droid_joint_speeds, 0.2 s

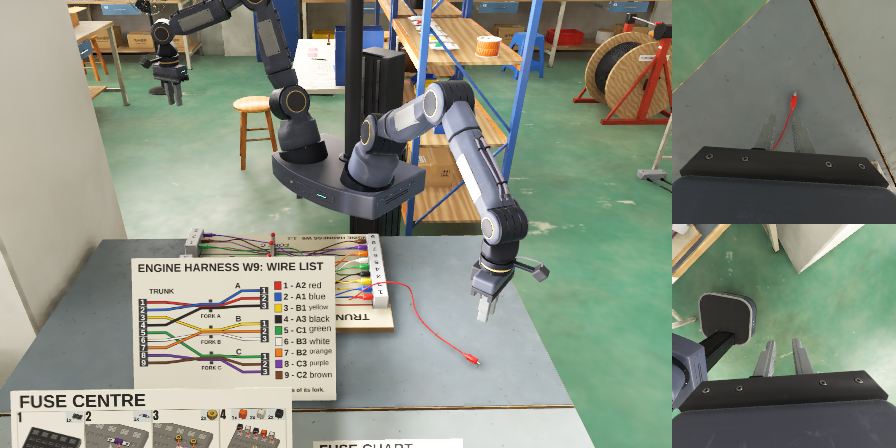R joints 16 2 -26 94 -14 71 -54, 304 -503 331, 0 0 -100, 26 -97 0, 23. L joints 58 41 -7 62 -5 60 34, 308 698 133, 0 -1 -100, 100 8 -1, 23. Torso joints 586. Base. Camera 1146 1047 878, -62 -59 -52, -69 72 0

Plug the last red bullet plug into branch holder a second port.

[0.00, 0.00, 0.00, 0.00, 0.00, 0.00, 0.00, 0.79, 0.16, 0.28, 0.05, -0.35, 0.04, 0.06, -0.30, 0.79, 0.000, 0.000, 0.000, 0.00]
